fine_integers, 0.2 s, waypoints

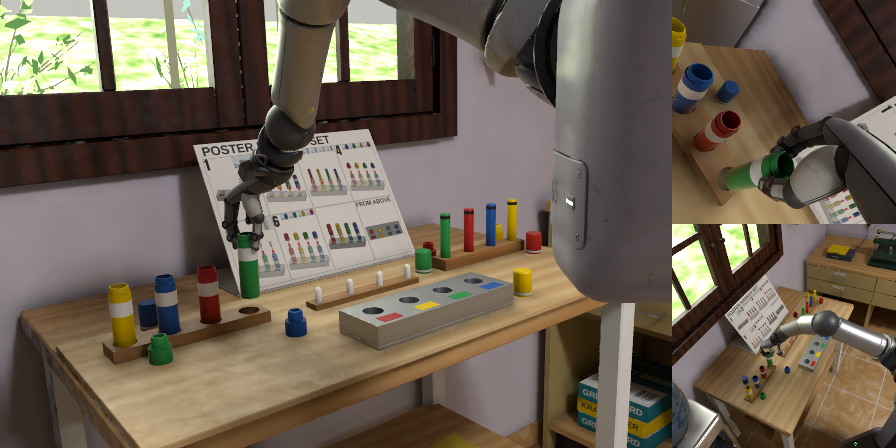R 472 -535 136, 0 0 -100, 82 -57 -1, 22, tips 13 21 104, 20 55 105, 6 56 105, -8 36 47. Base. Camera 218 406 365, 12 -97 -21, -99 -11 -4
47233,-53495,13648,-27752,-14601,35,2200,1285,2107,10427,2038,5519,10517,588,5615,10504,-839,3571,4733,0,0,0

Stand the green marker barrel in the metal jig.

44046,-53849,16221,-27931,-14232,54,720,1484,4067,9819,1902,4506,10230,523,4569,10118,-837,3574,4725,0,2,5
